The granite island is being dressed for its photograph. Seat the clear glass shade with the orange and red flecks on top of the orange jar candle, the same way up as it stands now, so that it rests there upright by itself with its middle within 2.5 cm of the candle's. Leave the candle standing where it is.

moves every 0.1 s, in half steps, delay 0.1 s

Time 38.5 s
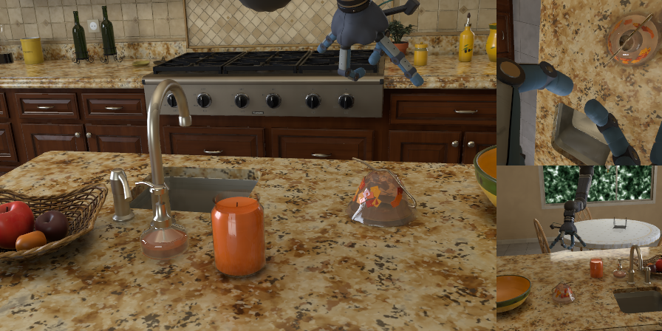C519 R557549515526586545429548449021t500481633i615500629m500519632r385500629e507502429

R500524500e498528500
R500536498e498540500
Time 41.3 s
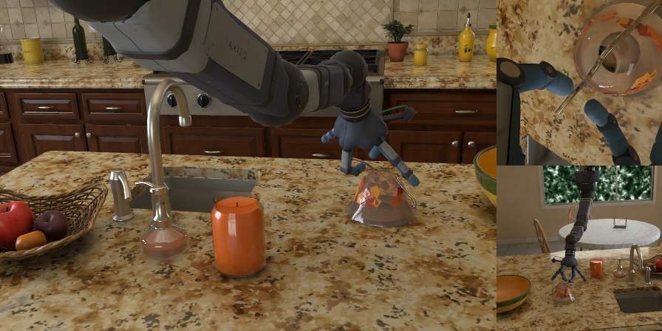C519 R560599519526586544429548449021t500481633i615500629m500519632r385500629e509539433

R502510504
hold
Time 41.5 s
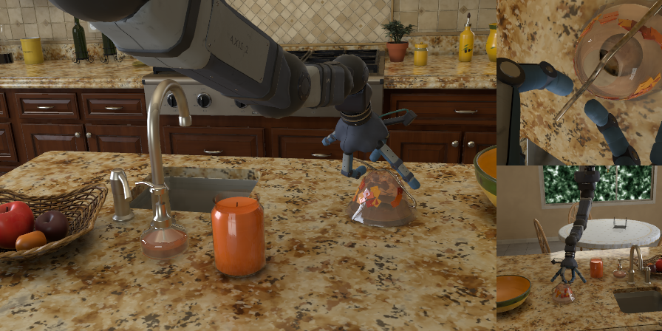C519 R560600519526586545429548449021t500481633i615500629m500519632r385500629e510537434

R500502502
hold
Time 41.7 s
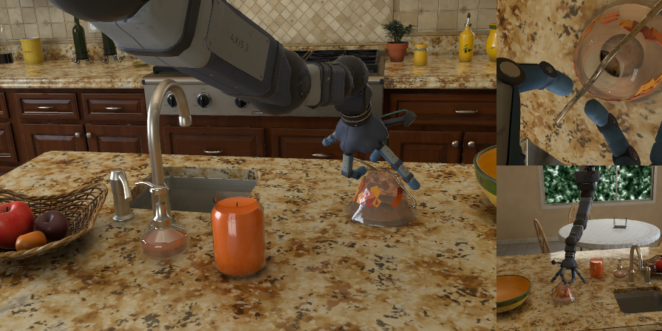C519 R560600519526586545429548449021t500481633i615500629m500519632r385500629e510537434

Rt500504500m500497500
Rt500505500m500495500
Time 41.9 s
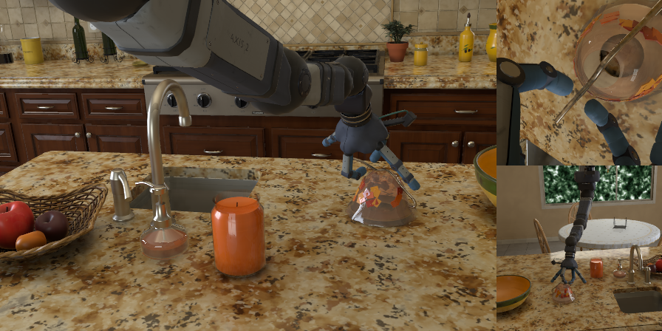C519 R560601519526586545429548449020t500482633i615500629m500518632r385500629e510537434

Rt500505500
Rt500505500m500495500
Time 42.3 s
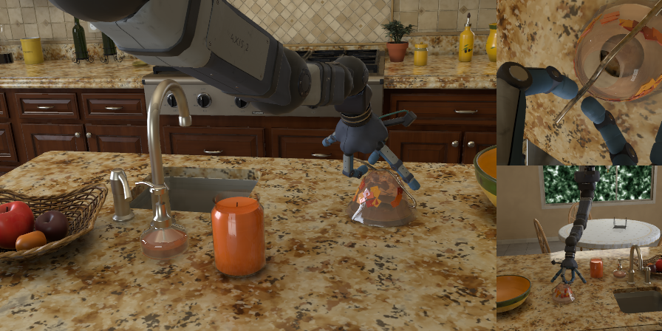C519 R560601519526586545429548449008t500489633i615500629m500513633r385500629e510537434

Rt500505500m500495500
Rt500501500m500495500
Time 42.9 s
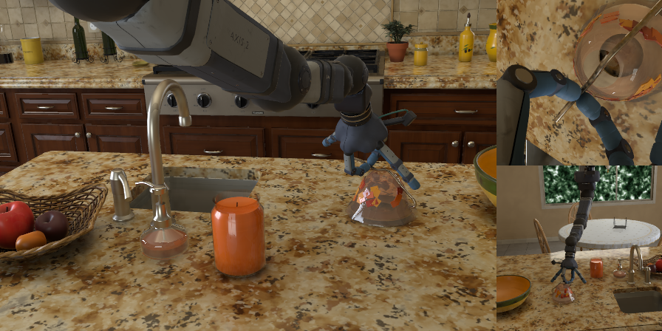C519 R560600519526586544429548449000t500492633i614500630m500507633r386500630e510536435

Rt500519482i494500505m500475474r506500505
Rt500520482i494500505m500474474r506500505
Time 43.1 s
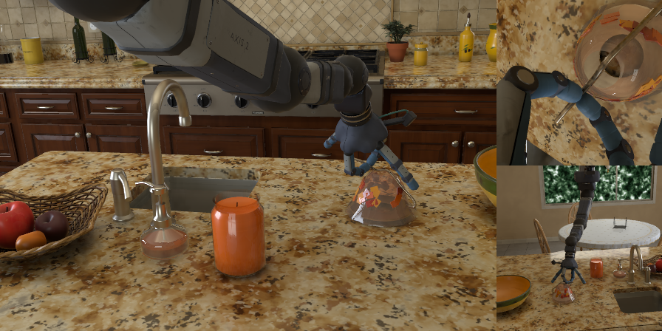C519 R560601519526586544429548449000t500493632i610500633m500507632r390500633e510536435

Ri494500505r506500505
Ri493500505r507500505
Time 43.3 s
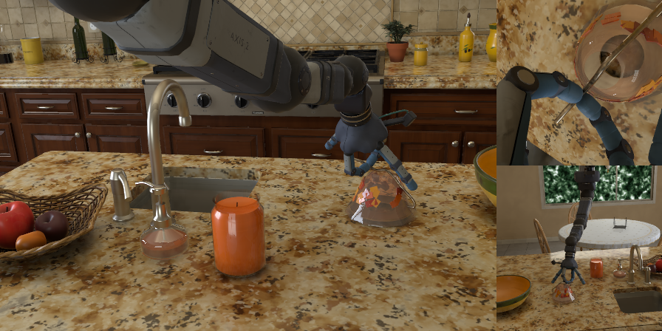C519 R560601519526586544429548449000t500493632i606500636m500508632r393500636e510536435

Ri493500505m500473473r507500505
hold
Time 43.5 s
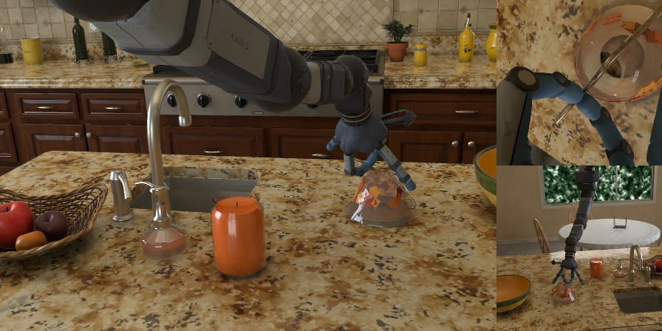C519 R560601519526586544429548449000t500493632i602500639m500508632r398500639e510536435

R500498500
R500494500
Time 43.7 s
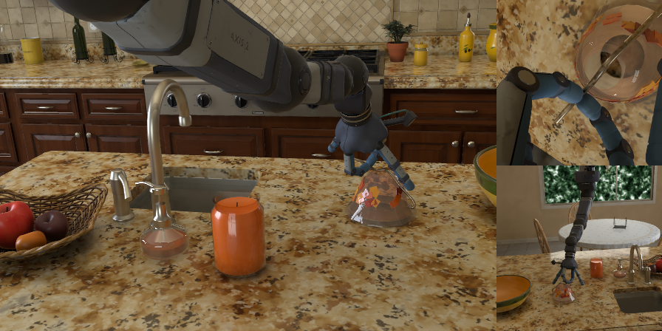C519 R560601519526586544429548449000t500493632i600500641m500508633r400500641e510536435

R500490500
R502488502
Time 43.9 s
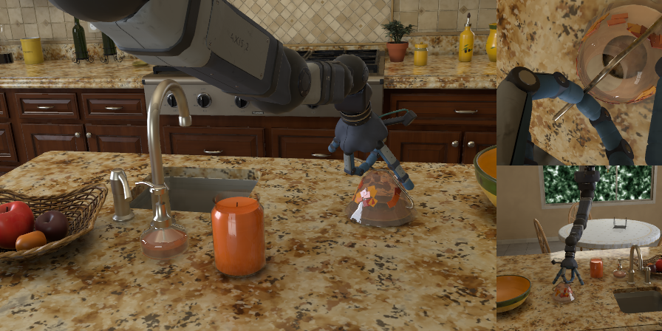C519 R560600519526586544429548449000t500494632i600500641m499508633r400500641e510536435

R500488500
R500484500
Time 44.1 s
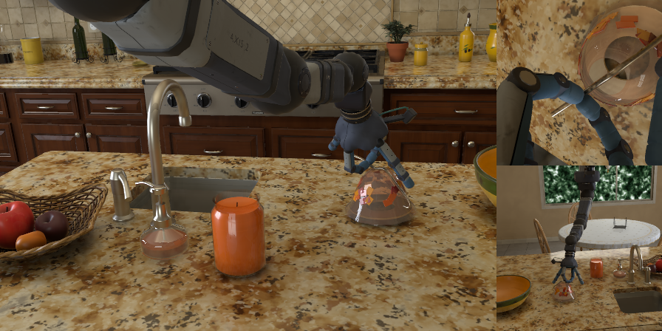C519 R560599519526586544429548449000t500494632i600500641m499508633r400500641e510537434

R500486500t500517484i501500499m502473472r499500499
hold
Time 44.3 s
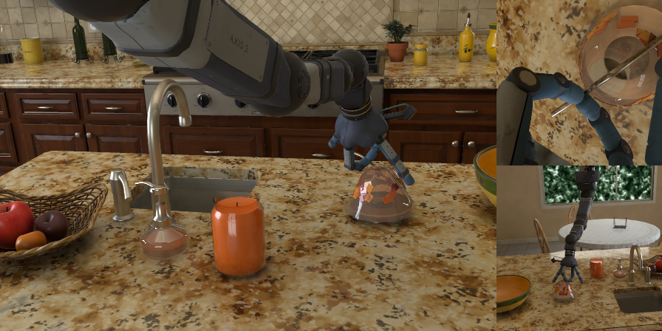C519 R560597519526586544429548449000t500494632i599500641m499508633r400500641e509537434

Ri500500499r500501500
Ri497500501r503500502
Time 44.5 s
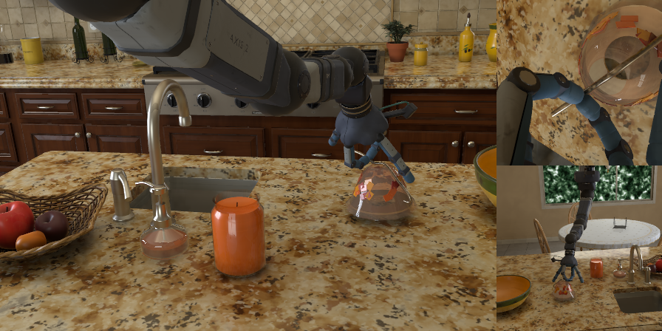C519 R560597519526586544429548449000t500494632i600500640m499508633r400500640e509537434

R500498500i495500503m502473471
Ri493500504r501500501
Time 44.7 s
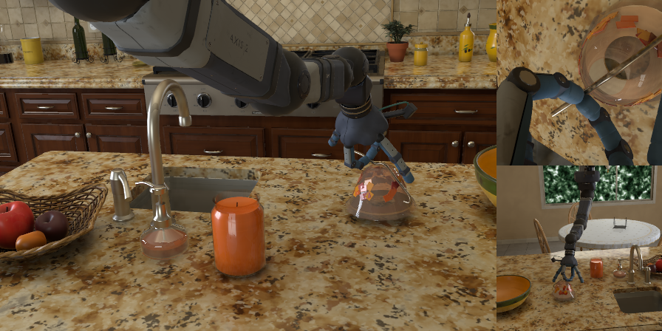C519 R560597519526586544429548449000t500494632i598500641m499508633r401500641e509537434

hold
R500496500
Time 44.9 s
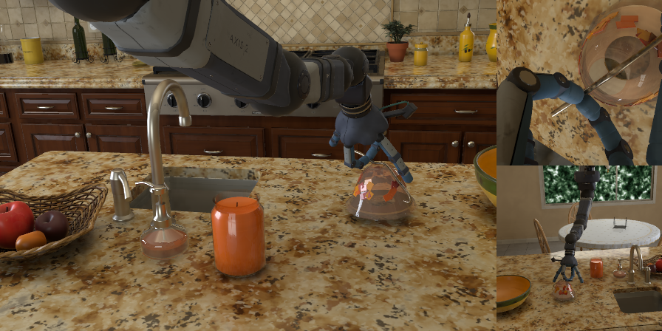C519 R560597519526586544429548449000t500494632i593500644m499508633r401500642e509537434

R500488500r498500499e498492500
R500476500e498478500
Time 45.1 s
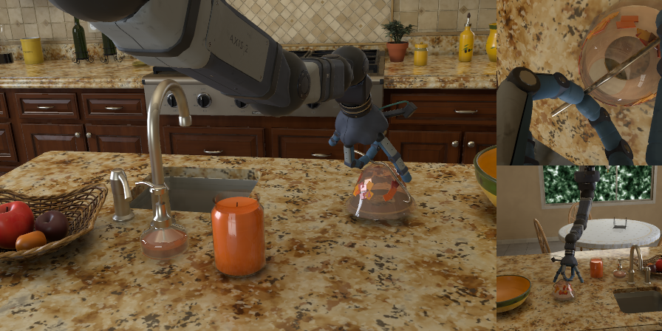C519 R560596519526586544429548449000t500494632i592500644m499508633r401500642e509537434

R500462500e498466500
R500452500e498462500
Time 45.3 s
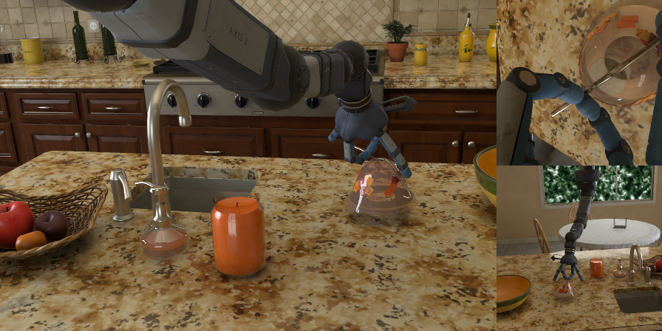C519 R560593519526586544429548449000t500494632i592500645m499508633r400500641e509535434

R500450500e498462500
R500458500e500462500
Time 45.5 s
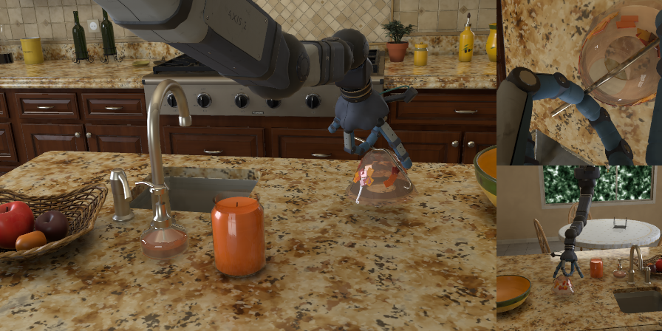C519 R560586519526586544429548449000t500494632i592500645m499508633r401500641e509529434

R500462500e500460500
R502460500e500460500
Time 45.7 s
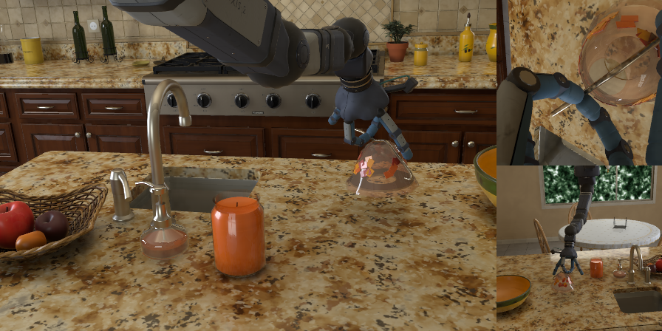C519 R560582519526586544429548449000t500494632i592500645m499508633r401500641e509525434

R502458502e500462500
R500464500e498464500
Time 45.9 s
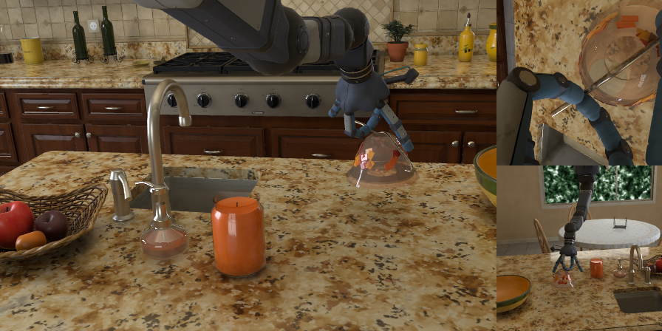C519 R560578519526586544429548449000t500494632i592500645m499508633r401500641e509521434

R500464500e498462500
R500464500e498462500
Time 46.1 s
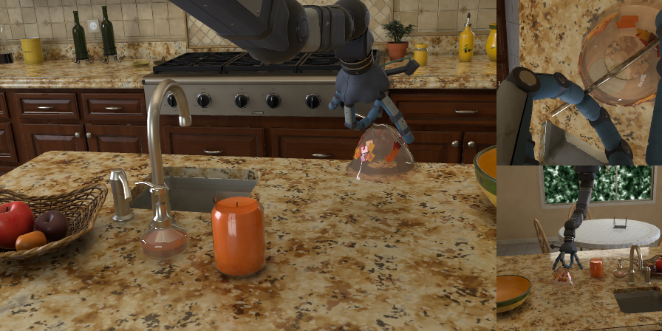C519 R560575519526586544429548449000t500494632i592500645m499508633r401500641e509519434

R500460500e498464500
R500462500t500517485m503472470e498462500
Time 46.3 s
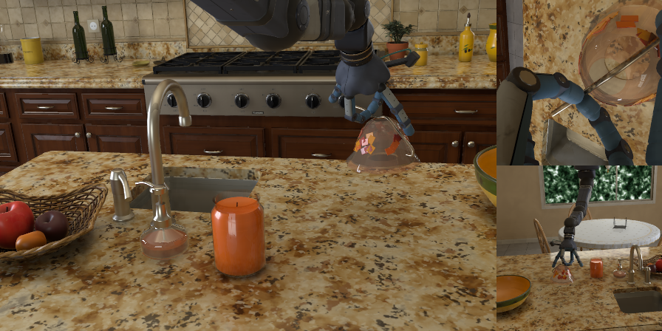C519 R560571519526586544429548449000t500494632i592500645m499508633r401500641e509515434

R500462500e498462500
R500460500e498462500
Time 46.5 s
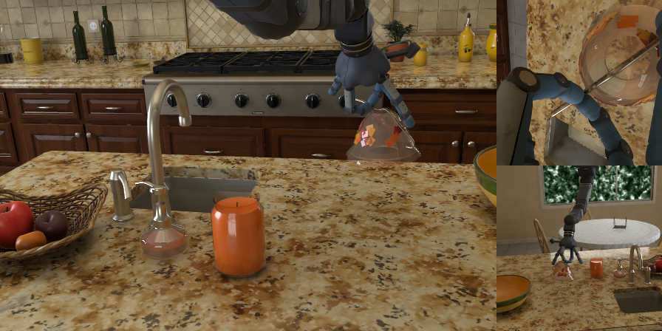C519 R560566519526586544429548449000t500494632i592500645m499508633r401500641e509509434

R500460500e498462500
R500462500e500462500
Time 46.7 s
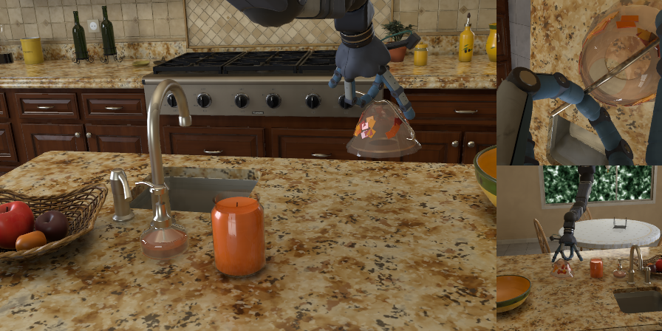C519 R560562519526586544429548449000t500494632i592500645m499508633r401500641e509505434

R500464500e500460500
R500470500e500458500
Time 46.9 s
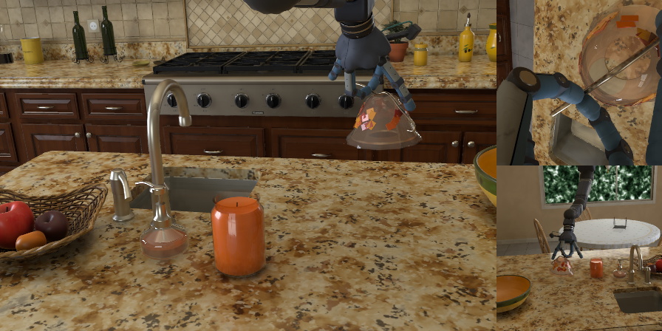C519 R560558519526586544429548449000t500494632i592500645m499508633r401500641e509501434

R502480502e500468502
Re500484500
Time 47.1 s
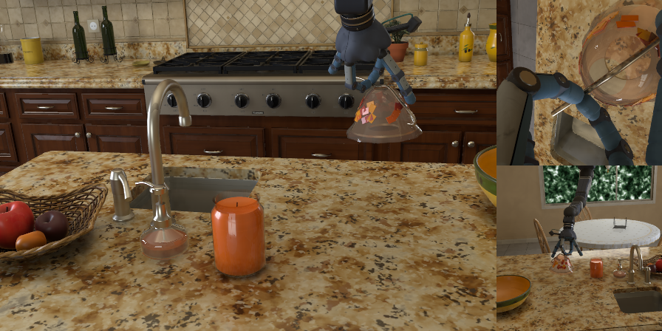C519 R560556519526586544429548449000t500494632i592500645m499508633r401500641e509497434

hold
hold
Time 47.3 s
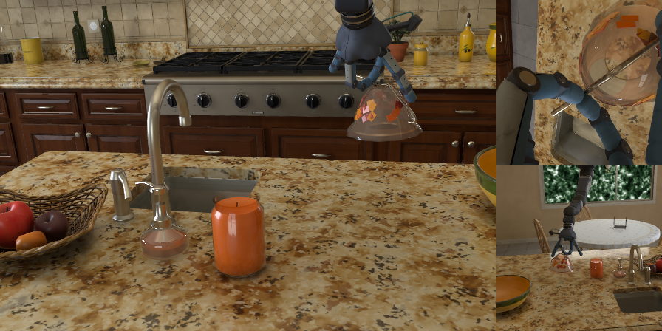C519 R560556519526586544429548449000t500494632i592500645m499508633r401500641e510497434

hold
B495501500
B484502500
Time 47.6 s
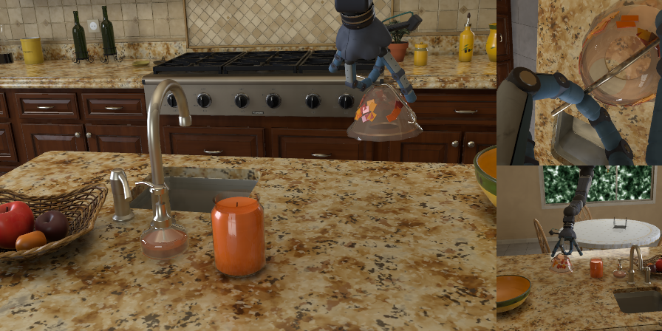C519 R560556519526586544429548449000t500494632i592500645m499508633r401500641e509497434

R498500498 B470503500
Rt499516486m503472469 B457504500
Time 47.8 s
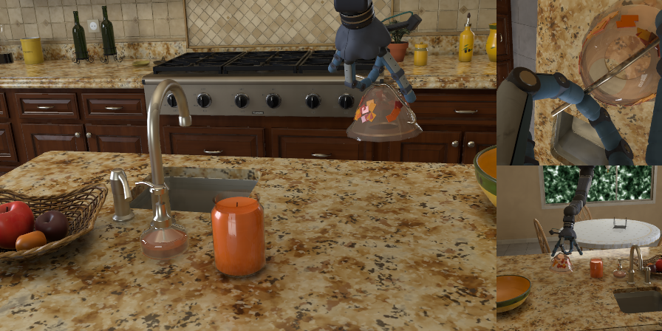C519 R559556515526586544429548449000t500494632i592500645m499508633r401500641e507497428

B447505500
B441506500
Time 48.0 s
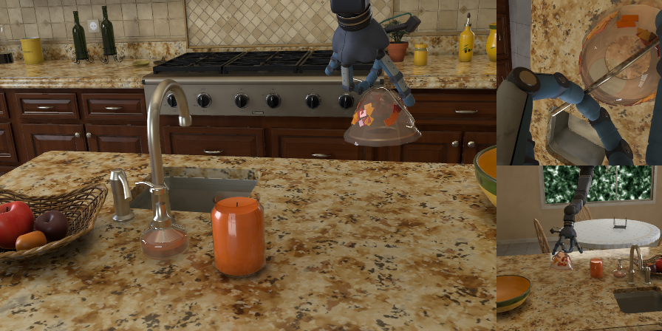C519 R555556506526586544429548449000t500494632i592500645m499508633r401500641e504497418

B438507500
B438507499
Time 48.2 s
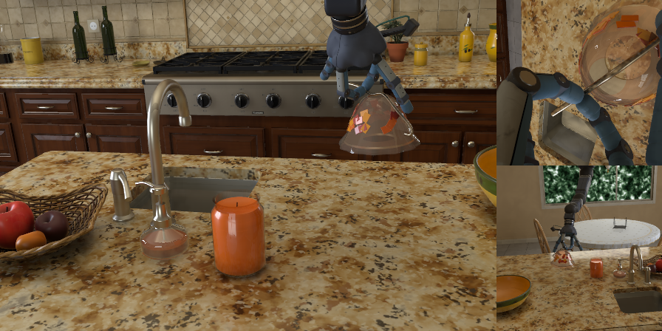C519 R551556494526586544429548449000t500494632i592500645m499508633r401500641e499497405

B441506499
B448505500
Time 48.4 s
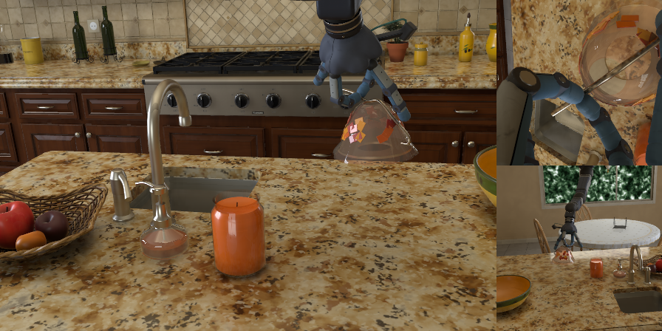C519 R546556481526586544428548449000t500494632i592500645m499508633r401500641e495497393

B458504500
B470503500
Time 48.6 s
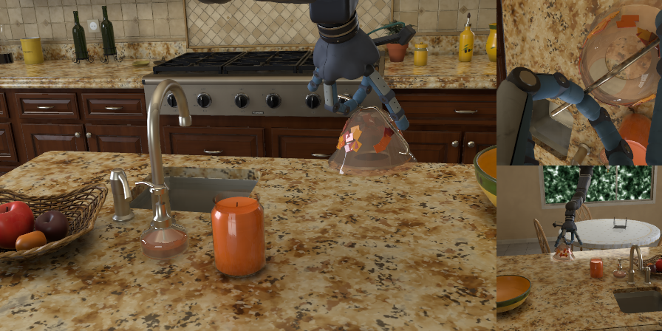C519 R544556472526586544428548449000t500494632i592500645m499508633r401500641e493497388

B483501500
Rt499516486m504472468
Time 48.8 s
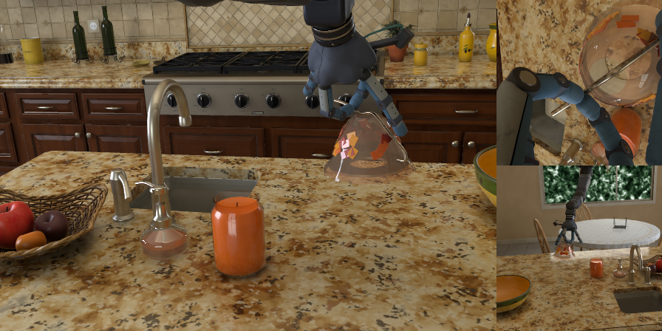C519 R541556465526586544428548449000t500494632i592500645m499508633r401500641e490497379

hold
hold
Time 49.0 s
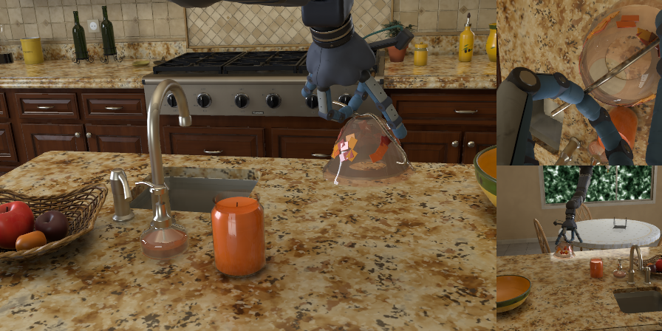C519 R541556464526586544429548449000t500494632i592500645m499508633r401500641e490497380

hold
hold
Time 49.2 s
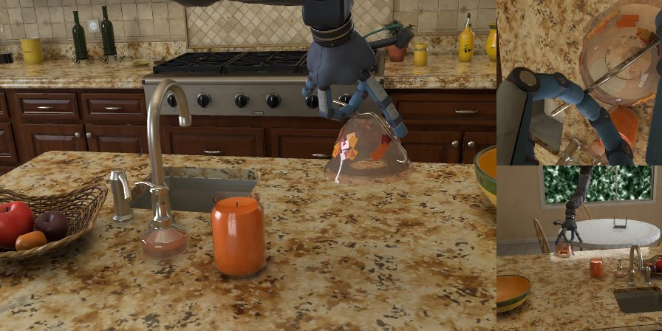C519 R541556465526586544429548449000t500494632i592500645m499508633r401500641e490497380

R478496502500496500500
R452494503500492500500
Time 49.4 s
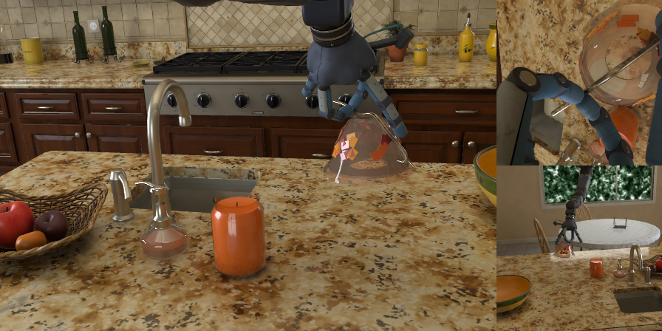C519 R541556465526586544429548449000t500494632i592500645m499508633r401500641e489498379

R428496503500490500500
R418498505500488500500
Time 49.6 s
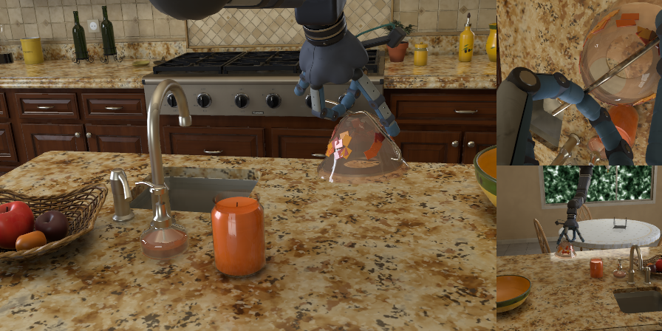C519 R534555465525586545430548447000t500494632i592500645m499508633r401500641e485504378

R410502507500486500500
R408504509500484500500
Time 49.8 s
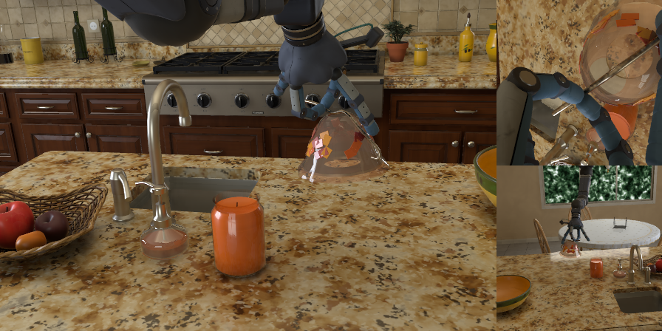C519 R525555466523586546433548444000t500494632i592500645m499508633r401500641e480508376

R406508507498484500500
R408510505498484500500
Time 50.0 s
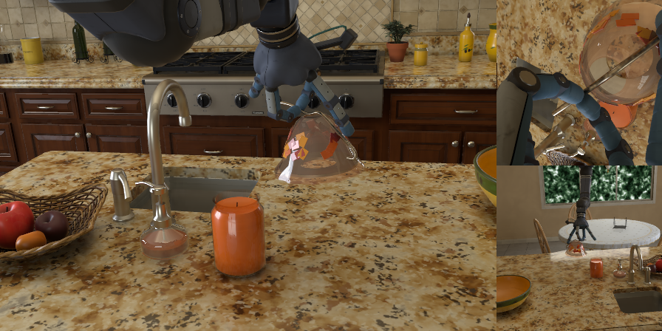C519 R517556467521586547436548441000t500494632i592500645m499508633r401500641e478510376

R408512507500484500500t499516486m504472467
R412516507500484500500t499516486
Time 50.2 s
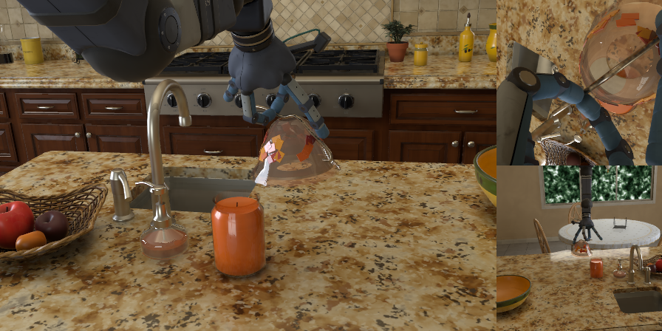C519 R505557467517586548440548436000t500494632i592500645m499508633r401500641e471514374

R420518505500486500500t499516486
R432518505500488500500t499516486
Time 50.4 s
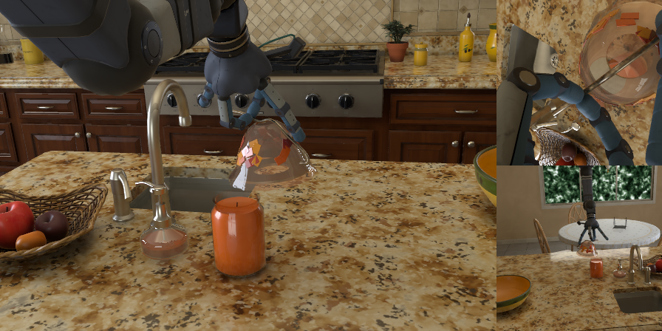C519 R495559468514586549444548433000t500494632i592500645m499508633r401500641e467516374

R448518503500490500500t499516487
R464514503500492500500t499516487
